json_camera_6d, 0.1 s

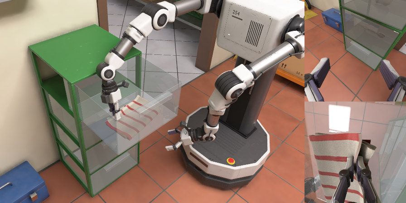R -162 68 1259, 14 88 45, -79 -17 58, 5. L 77 200 1433, -90 23 37, 15 -64 75, 96. Camera 1580, 4 -76 -65
{"right": {"position": [-0.162, 0.068, 1.259], "rotation": [-0.593, 0.442, -0.673, -0.793, -0.175, 0.584], "gripper": 0.005}, "left": {"position": [0.077, 0.200, 1.433], "rotation": [-0.411, -0.731, -0.545, 0.146, -0.643, 0.752], "gripper": 0.096}}

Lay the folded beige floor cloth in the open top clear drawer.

{"right": {"position": [-0.162, 0.067, 1.258], "rotation": [-0.587, 0.446, -0.676, -0.797, -0.170, 0.579], "gripper": 0.000}, "left": {"position": [0.077, 0.200, 1.433], "rotation": [-0.411, -0.731, -0.545, 0.146, -0.643, 0.752], "gripper": 0.096}}
